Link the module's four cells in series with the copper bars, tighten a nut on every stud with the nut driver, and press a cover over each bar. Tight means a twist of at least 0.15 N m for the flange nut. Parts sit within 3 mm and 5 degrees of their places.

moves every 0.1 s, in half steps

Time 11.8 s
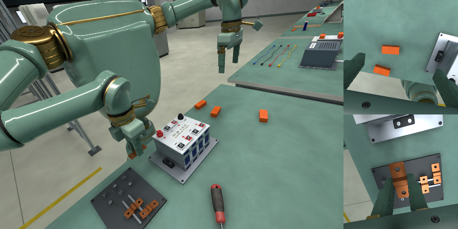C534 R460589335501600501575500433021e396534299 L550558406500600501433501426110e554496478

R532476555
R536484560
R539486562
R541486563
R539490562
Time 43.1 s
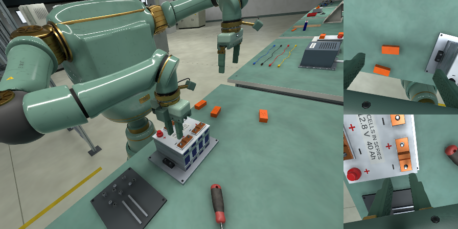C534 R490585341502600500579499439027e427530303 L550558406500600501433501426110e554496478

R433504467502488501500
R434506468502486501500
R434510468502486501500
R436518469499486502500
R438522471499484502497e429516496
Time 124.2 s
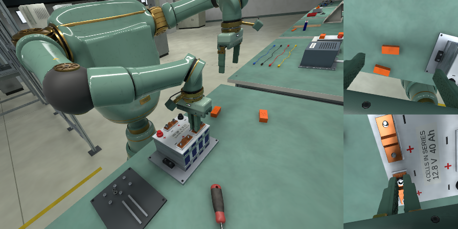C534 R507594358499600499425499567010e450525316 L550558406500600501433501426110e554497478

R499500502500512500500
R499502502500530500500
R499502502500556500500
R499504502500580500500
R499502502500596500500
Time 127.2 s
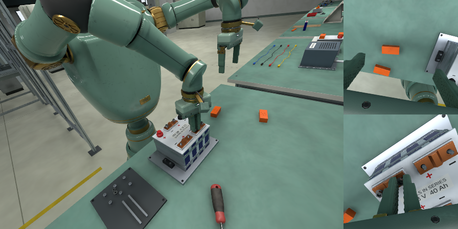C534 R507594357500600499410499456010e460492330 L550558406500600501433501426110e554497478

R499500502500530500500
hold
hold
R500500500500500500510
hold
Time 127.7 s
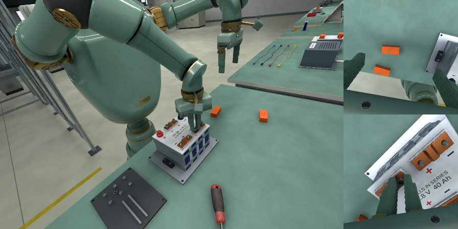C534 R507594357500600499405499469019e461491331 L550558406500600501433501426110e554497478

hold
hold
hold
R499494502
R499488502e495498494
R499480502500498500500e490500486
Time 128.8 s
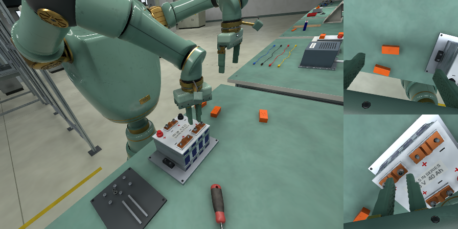C534 R507585357500600499405499468020e457489327 L550558406500600501433501426110e554497478

R499488502
hold
hold
R497500498
R486500492500498500500
R470500484500496500500
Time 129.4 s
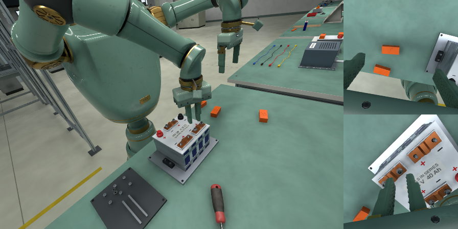C534 R506584356500600499405499468020e456488326 L550558406500600501433501426110e554497478

R450500474500492500500
R437500465500490500500
R430502463500490500500e444498451
R432502464500490500500e439512445
R431502466500490500500
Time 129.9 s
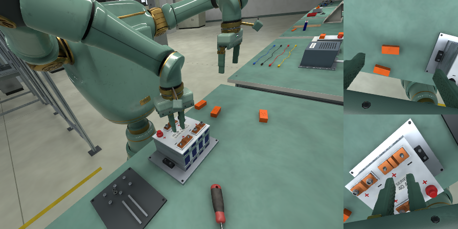C534 R491585348500600499408500460020e444487315 L550559406500600501433501426110e554498478

R431500466500490500500e434512451
R428502466499490502500e429522452
R428502466499490502500e421528452
R429506465500490500500e418532457
R432506464500490500500e414534462
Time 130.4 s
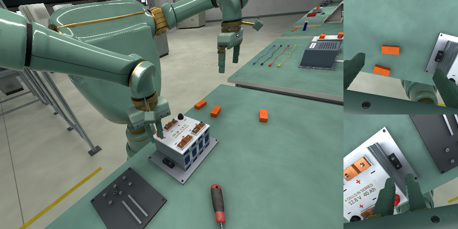C534 R473585339501600499412501452020e424492302 L550558406500600500433500426110e554497478

R431516469499490502500e420542468
R436524472499490502500
R442530474499488502500e427546483
R440536475500488500500e424554486 Le500502500
R437540475500490500500e419556490
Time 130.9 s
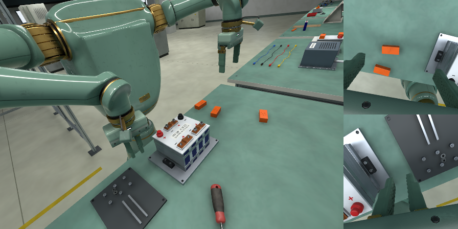C534 R457591331501600499418500443020e403504296 L550558406500600500433500425110e554496478

R437544478500490500500 Le502510501
R442536474500490500500e422542503
R440534475499490502500e417544510 Le498492499
R434540476499490502500
R441536473498490499500
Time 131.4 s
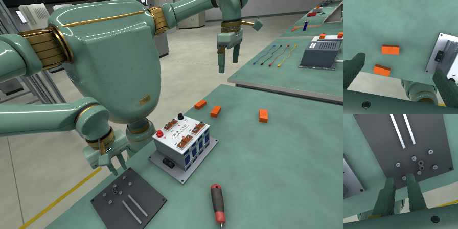C534 R441602324501600499423500436020e383515297 L550558406500600500433500426110e554497478

R447548478500490500500
R461552482500492500500
R474558489e485530507
R482562495
R491550499
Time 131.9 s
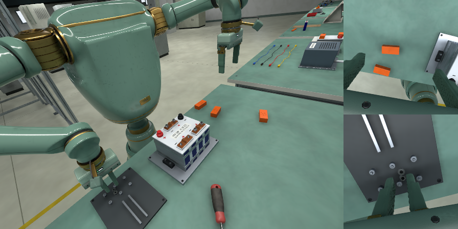C534 R432616320501600499427500432020e375522299 L550558406500600501433501426110e554497478

R499534502
R502516501
R500506500
R500500500500498500500
hold
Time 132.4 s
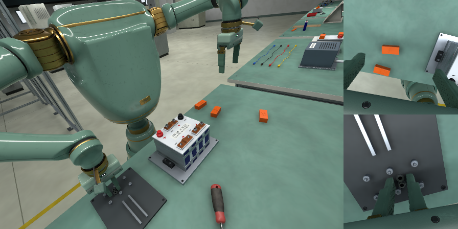C534 R431621320501600499427500431020e377524299 L550558406500600501433501426110e554497478

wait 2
R499500502
R498502499
R500504500
R500506500
R500508500
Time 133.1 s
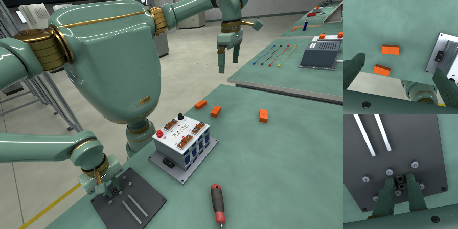C534 R431622320501600499427500431020e377525299 L550558406500600501433501426110e554497478

R501508498
hold
R501502498
hold
hold
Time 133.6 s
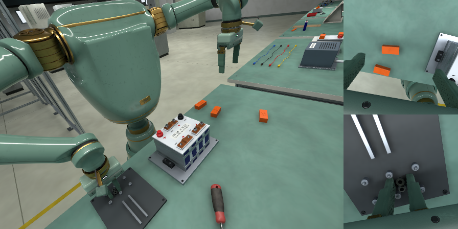C534 R432623319501600499427500431020e378525299 L550558406500600501433501426110e554497478

hold
R502500501500500500497
R502502501
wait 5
R499498502
R499496502
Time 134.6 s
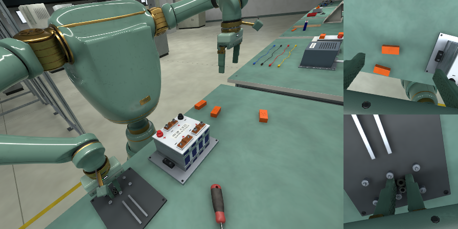C534 R432624319501600499427500431017e378525299 L550558406500600501433501426110e554497478

hold
hold
hold
R498500499500500500497
hold
R500498500500500500497
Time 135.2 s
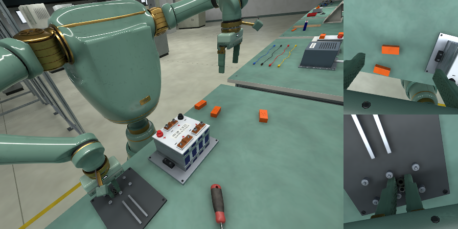C534 R432623319501600499427500431014e378525299 L550558406500600501433501426110e554497478

hold
R500500500498500499497
hold
R499500502
hold
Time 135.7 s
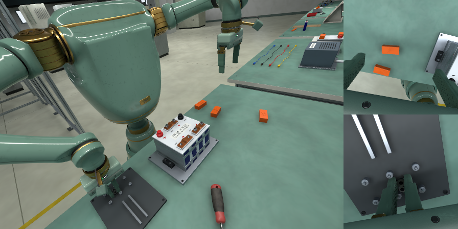C534 R432623319501600499427500431012e378525299 L550558406500600501433501426110e554497478

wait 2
R500496500
R500492500
R500488500
R500486500
R500484500
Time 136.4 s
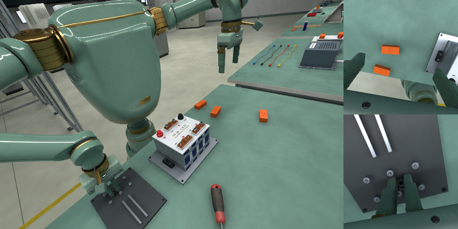C534 R432621319501600499427500431012e377524299 L550558406500600501433501426110e554497478

R500486500
hold
hold
hold
hold
R502484501e503486500 L495500497501496506500
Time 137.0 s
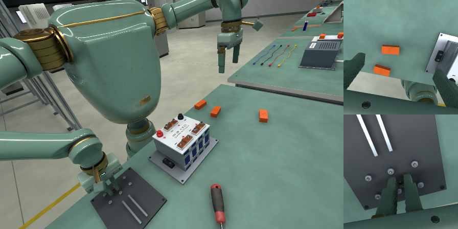C534 R432620319501600499427500431012e376524299 L550558406500600501433501426110e554497478

R503466502 L490500493502490511493
R508450503 L483500490503484517500
R508442506502500501500 L479502488504482522495
R512434504 L477500484504480525500
R514434505 L478502482504480525496
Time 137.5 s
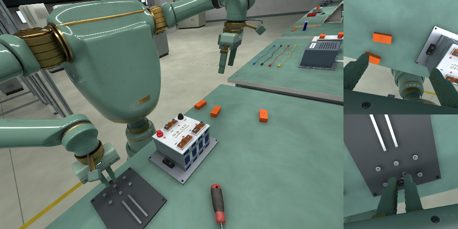C534 R434607320501600499427500431012e374518299 L546558403484599502445493417098e555498474

R515438506 L478500482503478524500
R519442508 L478500482503478524495
R524448512504500498500 L479500485504480525500
R528456512510500492500 L480500483504480525496
R535462517515500486500 L478500482503478524500
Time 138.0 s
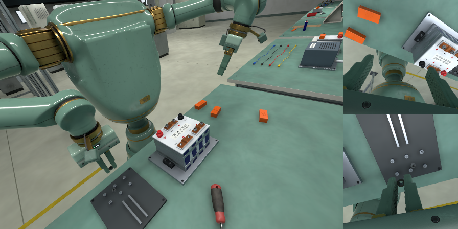C534 R440593322503600502427504431012e374513299 L541559398462593501464486408085e556502470

R542468520519500479500 L478500482503478524495
R549472525523498477500 L478498482503480524500
R550476526523498477500 L477500484504480525495
R550476526522498479500 L478500482504480525500
R548478526522500479500 L480498483504478525496
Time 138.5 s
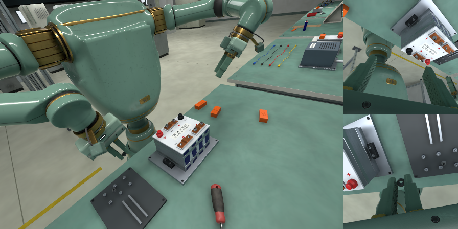C534 R452586328521595521431530434012e374513299 L535559393443582495485484402075e557508468

R549480525522500476500 L480496483503478524500
R549480525522500476500 L481496482503478524495
R548478526523498477500e510502497 L479498481503480524500
R548478526523498477500 L479498481503480527496
R549476525522500476500 L479498481504478525500
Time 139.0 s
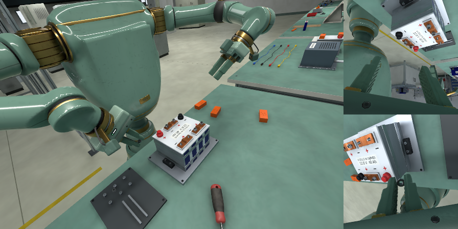C534 R464580335538583540440555442012e376514298 L530558388428568485507486401062e557514468

R549476527522500476500 L479496481504478525495
R549476527522498476500 L481496482503478524500
R548476526523498477500 L484498481503478524496
R546474525523500477500 L482500480503480524500
R547472523522500476500 L482498480504480525495
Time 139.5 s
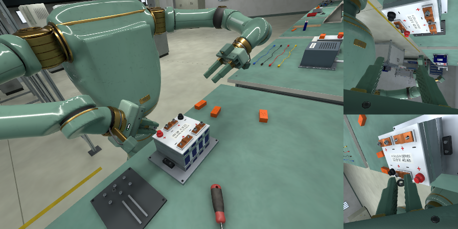C534 R477574342553565555454576455012e380519297 L525558383419552472529494404053e556520469

R548474522522500476500 L482498480504478525500
R548474522523500477500 L482498480503478527495
R548474522523500477500 L485496480502478526500e496518509
R547474523522498476500 L485496480503478524496
R545472522522498476500 L484496481503478524500
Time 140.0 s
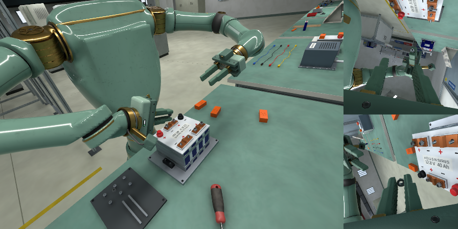C534 R490568348563540566471591471012e387528298 L521558378416534458547505412039e555525471

R544472521522500476500 L484498481504480525495
R544472521523500477500e523568519 L484496481504480525500
R545472522523500477500e528578527 L484496481504478525496
R544472521522500476500 L487498481503478524500
R541472519521500478500e529572535 L488498479503478524495
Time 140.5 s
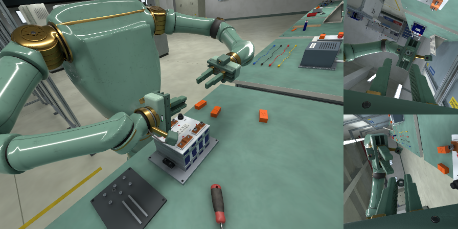C534 R502561353568513572491599491012e394545303 L517557372420517443560520422030e553532474

R531480515516500484500 L487500481504480525500
R520488509510500490500 L488498479504478525495
R511492505506500495500e510522514 L486496478504478525500
L485496477504480522500
R499500502 L482496477502484518500
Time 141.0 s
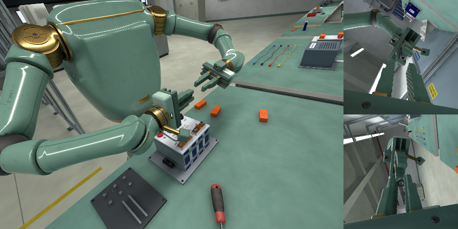C534 R507558356568501573499600500012e398554308 L514557367429503429567537435020e551538476

L479498478502490511500
L481498482499496504500
L488500486499498502503
L493500493
hold
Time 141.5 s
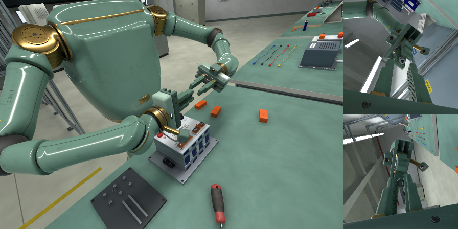C534 R507558356568501573499600500012e398554308 L510557362433500426567541439023e550542473

L499500502500500500496
hold
hold
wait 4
R500500503
hold
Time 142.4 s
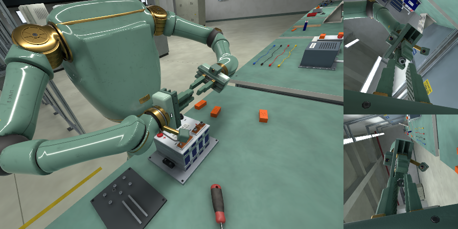C534 R507558356568501573499600500012e398554308 L510557362433500426567541439019e550542473

hold
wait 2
L500498497
L496498495502500501500
L495500494503500502500
L493500493503500502500
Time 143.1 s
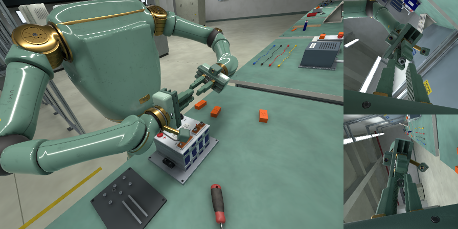C534 R507558356568501573499600500012e398554308 L510557361433500426567542439019e550542472

L492500490503500502500
L492500490502500504500
L493500493502500504500
L495500494503500502500
L495500494
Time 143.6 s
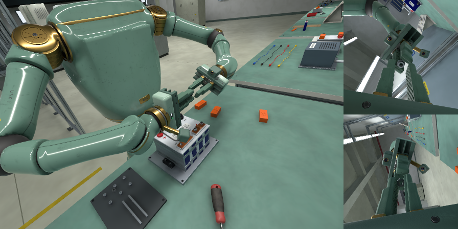C534 R507558356568501573499600500012e398554308 L508557359433500426566545440019e550542470

L497500498502500501500
L498500499
hold
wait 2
L499498502500500500497
L497498500
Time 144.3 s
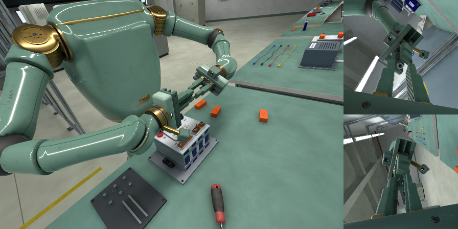C534 R507558356568501573499600500012e398554308 L508557358433500426566546440019e550542469

hold
L496500499
L496500499
hold
L498498499
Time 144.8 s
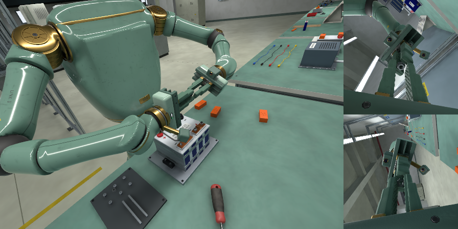C534 R507558356568501573499600500012e398554308 L507557358433500426566546440016e550542469

hold
hold
L499500502
hold
hold
L500500500
L501500498
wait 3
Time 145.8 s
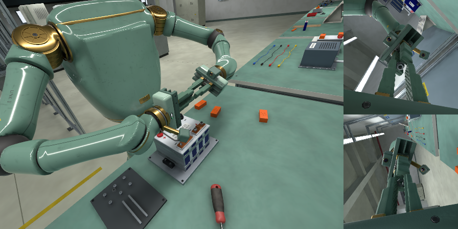C534 R507558356568501573499600500012e398554308 L507557358433500426566546440016e550542469

L499498502500500500497
hold
L500500500500500500497
hold
L498500499500500500497
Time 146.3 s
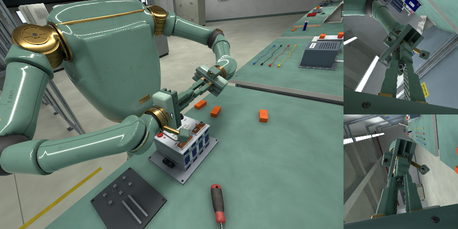C534 R507558356568501573499600500012e398554308 L507557358433500426565546440010e550542469

hold
R499498502
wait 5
R499498502498500499508
hold
hold
hold
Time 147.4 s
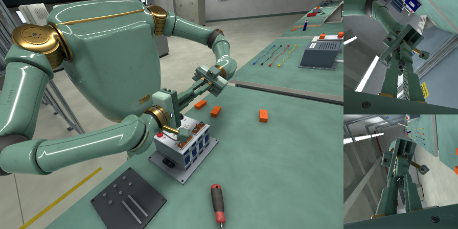C534 R507558356568501573500600499012e398554308 L507557358433500426565546440010e550542469

hold
hold
hold
R500500500 L499498502
R498500499
R495500497
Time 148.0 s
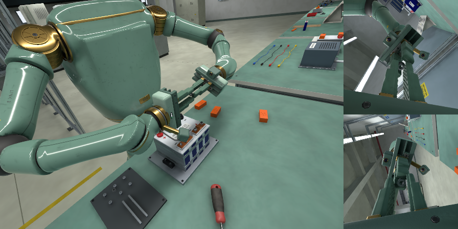C534 R507558356568501573500600499020e398554308 L507557358433500426565546440010e550542469

R490500490e489508505
R484500484
R483500483
R484498484e484506506
R488500489
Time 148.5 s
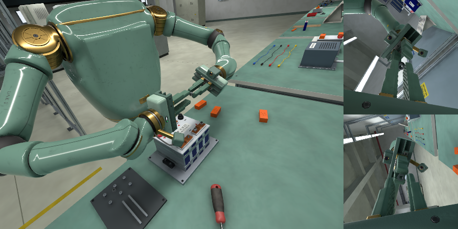C534 R504558352568501573500600499020e394555309 L507557358433500426565546440010e550542469

hold
R498498499
hold
hold
R488504496491498499500e492502501 L500502500509498501500
R475508490482494497500 L498504499519494504500
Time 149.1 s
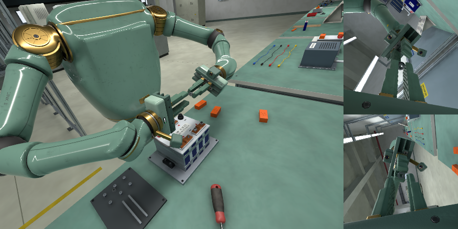C534 R502558351568502574500600497020e393555309 L507557358433501426565548442010e550542469

R461512482471492496500 L500506497531492507500
R453514477462490495500 L498508496540492509500
R450516474457488494500 L498510496543490508500
R451518473456488493500 L497510498545490509500
R451518473457488494500 L498510499545490509500
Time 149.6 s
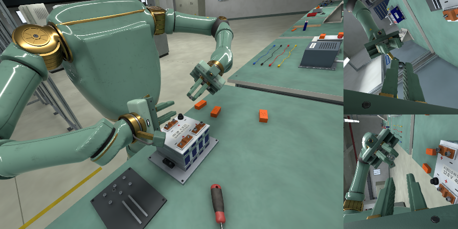C534 R491562345562524575507593465020e385548306 L507560357438521424564569467010e555528466

R451516473457488494500 L498510499545490509500
R451518473456488496500 L498510499545490509500e507406459
R452520471456488496500 L497510500545490509500
R451520468457488494500 L499510502546488508500
R450520470457486494500 L498510499544486507500
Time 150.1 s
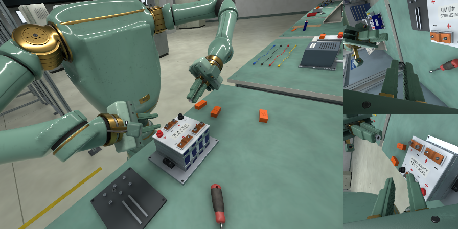C534 R478567337557548567516573434020e375538304 L506562356442545432558581503010e556505455

R451520473458484497500 L498508499541482504500
R453522477460482498500 L500510500539476503500
R457522482464476502500 L502508501538474502500
R457524484468470504500 L503508500538472502500
R460524487469468505500 L501508498538472502500
